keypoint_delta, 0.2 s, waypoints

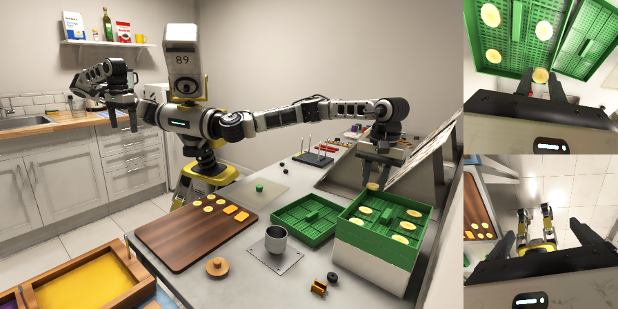R -400 224 896, 0 100 0, -83 0 55, 110. L 400 318 623, 0 100 0, -72 0 70, 31. Base. Camera 486, 0 35 94, 100 0 0

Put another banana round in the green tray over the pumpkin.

R500500500 L506504492505500498498500504 B500500500
